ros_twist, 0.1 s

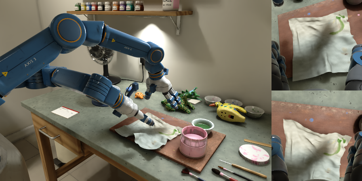R 670 -316 128, 31 -2 -95, 4 -100 4, 115, tips 0 -72 116, 15 71 117, -15 70 118. L 523 -300 118, 74 -10 -67, -21 -97 -8, 115, tips 0 71 116, 15 -71 117, -15 -70 118. Camera -23 -741 491, 72 59 -37, 63 -78 -1

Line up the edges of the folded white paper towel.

right_twist: {linear: {x: -0.035, y: -0.016, z: 0.004}, angular: {x: -0.12, y: 0.05, z: 0.35}}
right_gripper: {position: 0.112}
right_thumb: {thumb_x: 0.000, thumb_y: 0.057, thumb_z: -0.004}
right_index: {index_x: 0.000, index_y: -0.050, index_z: 0.000}
right_middle: {middle_x: 0.000, middle_y: -0.059, middle_z: -0.011}
left_twist: {linear: {x: -0.016, y: 0.021, z: -0.003}, angular: {x: 0.12, y: -0.02, z: -0.27}}
left_gripper: {position: 0.111}
left_thumb: {thumb_x: 0.000, thumb_y: -0.063, thumb_z: -0.003}
left_index: {index_x: 0.000, index_y: 0.060, index_z: 0.000}
left_middle: {middle_x: -0.001, middle_y: 0.059, middle_z: -0.001}
